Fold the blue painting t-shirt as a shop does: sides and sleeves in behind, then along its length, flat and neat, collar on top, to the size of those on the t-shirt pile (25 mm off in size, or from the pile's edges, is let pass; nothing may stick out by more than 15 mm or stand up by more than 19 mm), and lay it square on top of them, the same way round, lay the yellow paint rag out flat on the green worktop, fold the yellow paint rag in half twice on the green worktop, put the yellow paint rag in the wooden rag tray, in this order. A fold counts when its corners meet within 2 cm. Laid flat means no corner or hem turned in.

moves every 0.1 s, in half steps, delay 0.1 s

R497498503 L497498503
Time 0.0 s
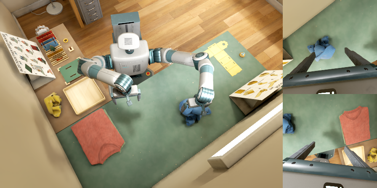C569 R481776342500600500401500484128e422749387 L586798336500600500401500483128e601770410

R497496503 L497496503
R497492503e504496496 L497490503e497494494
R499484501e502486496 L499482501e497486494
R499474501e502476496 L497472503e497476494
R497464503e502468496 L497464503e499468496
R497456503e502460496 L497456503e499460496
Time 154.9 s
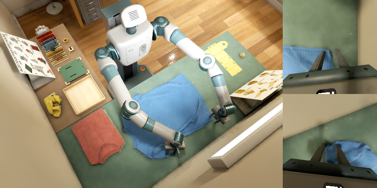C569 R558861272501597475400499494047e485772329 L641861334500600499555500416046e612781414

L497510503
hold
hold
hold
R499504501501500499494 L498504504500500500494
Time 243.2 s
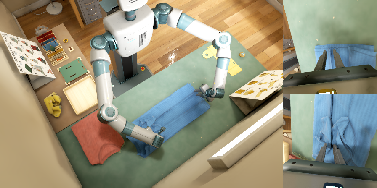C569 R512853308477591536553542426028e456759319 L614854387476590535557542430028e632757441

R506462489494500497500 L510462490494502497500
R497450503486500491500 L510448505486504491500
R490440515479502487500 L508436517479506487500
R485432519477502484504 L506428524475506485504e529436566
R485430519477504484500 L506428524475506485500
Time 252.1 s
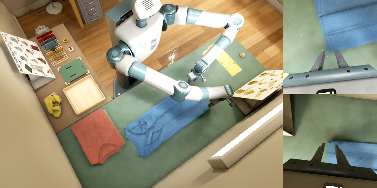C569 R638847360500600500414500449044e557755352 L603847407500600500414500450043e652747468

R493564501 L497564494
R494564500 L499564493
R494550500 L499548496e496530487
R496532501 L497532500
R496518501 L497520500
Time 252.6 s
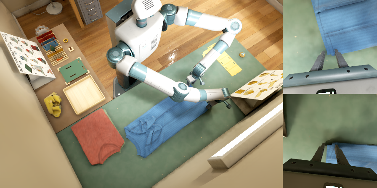C569 R638860360499600500414499449044e558763354 L603860406500600500414500450043e651755465

R496514501 L496518501
R497510500
R497504500501502499494 L497504500500500500495
L496504498
R494502497501500499494 L494504497501500499489
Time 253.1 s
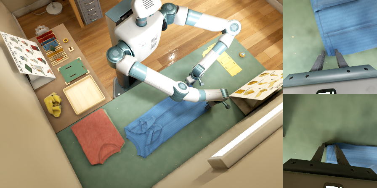C569 R638862360500600500414500449038e558765355 L603862406500600500414499450038e651756465

R492502497 L494502497
R492502497500500500494 L494502497501500499493
R490502495 L492502497
R492502497500500500494 L492502497500500500494
R490502495 L492502497
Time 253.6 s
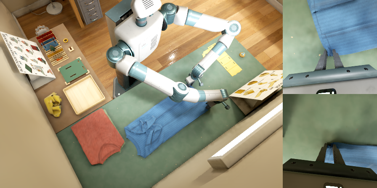C569 R637862360500600500414500449019e557765354 L602862405500600500413500450019e650756463

R490504495500500497493 L492502497500498500494
R490504495 L492502497
R490504495500500500496 L492502497501500499495
R489504494 L492504497
R490504495500500500495 L492504497
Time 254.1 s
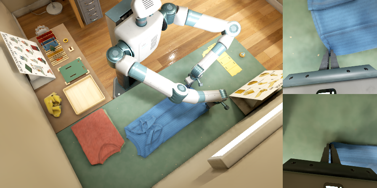C569 R636862359500600500414500449007e556764352 L601862405500600500414500449007e650757462

R487504495 L492504497
L490504495
R490504495
hold
hold
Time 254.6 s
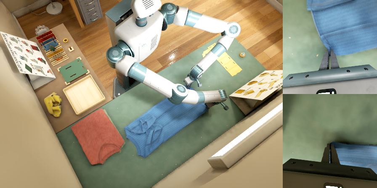C569 R635862358500600500414500449004e555763350 L600862404501600500414500450007e650757460

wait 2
R492500497 L494500500
R489494494 L492494497
R485486492 L486486494
R482474489 L482474489500500500495
R479460487 L479462487
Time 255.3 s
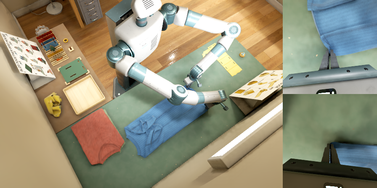C569 R633861357500600500414500449004e554761347 L599861403500600500414500450006e649756459

R472450482 L474450484
R465440478 L467442476
R459432470 L457436472
R452428466 L450432464
R445428461e457440448 L443430463
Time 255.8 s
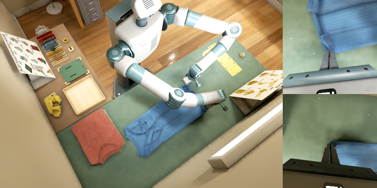C569 R627850353501600499414500449004e547751336 L593850398500600500414500450005e647749452

R439428461 L441432460e474456440
R436430458 L439432458
R435430457 L439432458
R435432457 L439432461
R436432458 L438432460
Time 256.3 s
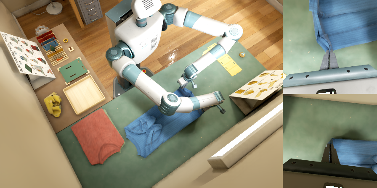C569 R615835344501600500414501449004e534737324 L580835390500600500414500450005e641740439

R438432460e442452461 L435432460
R439430461 L435432460
R439432461 L436432461
R438434460 L438432460e456458450
R439434458 L438434460
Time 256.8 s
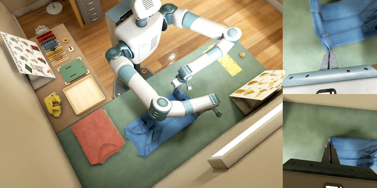C569 R602820335501600500414501449004e520727316 L567821381500600500414500450005e632731427

R438432457 L439434458
R441432457 L439434458
R441438457e440468479 L441438460
R443444460 L443444463
R443454463 L446454466
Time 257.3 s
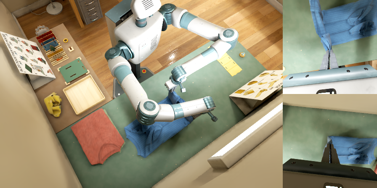C569 R589807325501600500414501449004e505719310 L554807371501600500414501450005e621722417

R445462464 L449462466e456478464
R450470467 L453470470
R456476473 L460476472
R464482476 L468480478
R472486482 L475484482
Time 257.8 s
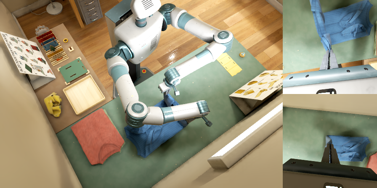C569 R578800317501600500414501449004e494716307 L544800364501600500414501450005e612718410

R481490488 L482488489
R487492495 L488492492
R493494498
hold
hold
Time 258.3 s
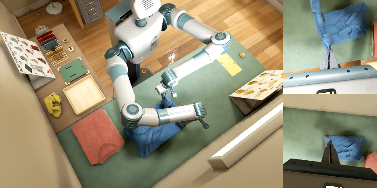C569 R574798315500600500414500449004e491716306 L540798361500600500414500450005e609718409

hold
hold
hold
R501498507 L501500507
R503498509
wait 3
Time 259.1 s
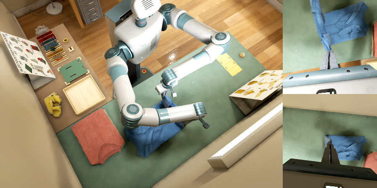C569 R575798315500600500414500449004e491716306 L541798362500600500414500450005e610718409

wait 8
R504498504 L503498506500498500500 B500500499
R507498507500498500500 L505498506 B500500497
R512498510 L510498507 B500500494
R517496512500496500500 L511498509500496500500 B500500492
R521496516500496500500 L515498510 B500500491
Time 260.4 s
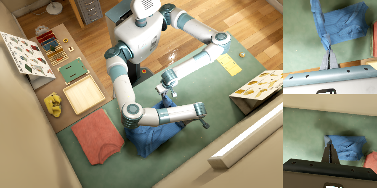C569 R574798315500600500414500450004e491716307 L540798362500600500413500450005e610718408

R526496519500494500500e532498511 L517498512500494500500 B500500490
R530498524500494500500 L521498513500494500500 B500500488
R535498522500494500500 L522498515500492500500 B500500486
R537498525499492499500 L525498518500492500500 B500500484
R540498528499492499500 L528498518500492500500 B500500483
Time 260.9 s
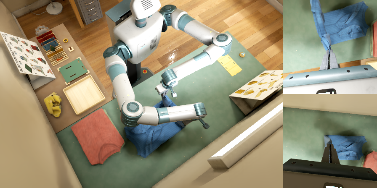C569 R574798315500600500414500450004e491716309 L540798362500600500414500450005e611718405

R544496530499492499500 L529498519500492500500 B500500482
R547498533500490500500 L532498520500490500500 B500500481
R551498534500490500500 L533498521500490500500e529494525 B500500479
R553498536500490500500 L536498521500488500500 B500500478
R555498536500488500500 L537498523500488500500 B500500478
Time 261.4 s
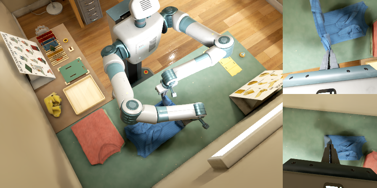C569 R574798315500600500413500450004e490716312 L540798361500600500413500450005e613717402

R557498537500488500500e561506525 L539498524500488500500 B500500477
R558498539499488499500 L540498525500488500500 B500500476
R559498540499488499500 L540498525501488499500 B500500476
R561496539499488499500 L542496524501488499500 B500500476
R561498542500488500500 L542498524501488499500 B500500475
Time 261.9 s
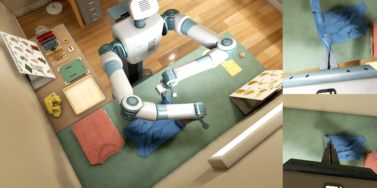C569 R574798315500600500414500450004e490717317 L540798362500600500414500449005e616716397

R561498539500488500500 L542498524500488500500 B500500475
R561498539500488500500e563508526 L540498525499488499500 B500500476
R559498540499488499500 L539498524499488499500 B500500476
R559498540499488499500 L539498524500488500500 B500500476
R555498539500488497500 L537500523500488500500 B500500477
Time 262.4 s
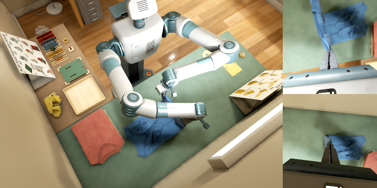C569 R575798315500600500413500450004e490718322 L540798362500600500414500450005e618716392

R555498536501488499500 L537498523501488499500e533498532 B500500477
R553498536500488500500e557512526 L536498521501490499500 B500500478
R550498533500490500500 L533498521501490499500 B500500479
R547498533499490499500 L530498521500490500500 B500500481
R544500530499490499500 L529498519500490500500 B500500482
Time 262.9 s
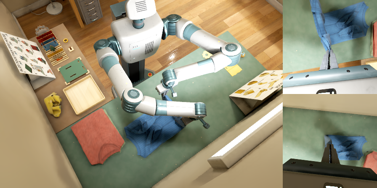C569 R575798315500600500414500450004e491720327 L541798362500600500414500450005e619715388

R542498527499490499500 L528498518500492500500 B500500483
R539498527500492500500 L525498515500492500500 B500500484
R533498524500494500500 L522498515500492500500 B500500486
R529498522500494500500 L519498512 B500500487
R526498519500494500500e530506518 L517498512501494499500 B500500489
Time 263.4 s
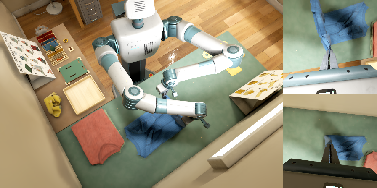C569 R575798316500600500414500449004e492722331 L541798362500600500414500449005e621716386

R521498516 L514498509 B500500491
R518498513500496500500 L511498509500496500500 B500500493
R512496510 L508498506 B500500494
R508498509 L504498504499498499500
L501498504 B500500498
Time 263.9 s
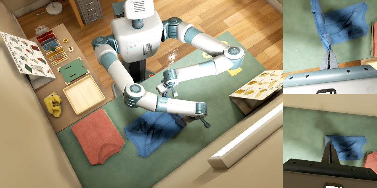C569 R576798316500600500414500449004e493722334 L542798362499600500414500449005e622716385

R500498503
hold
hold
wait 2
R494500500 L494500500
R490504498 L490504495
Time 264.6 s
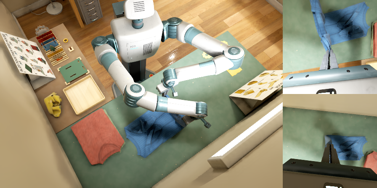C569 R576798316500600500414500449004e493723334 L542798362500600500414500449005e621716384

R482510492 L483510491
R475516488 L476516486
R468524480 L470524479
R461532476 L464532473
R454540472 L456540467
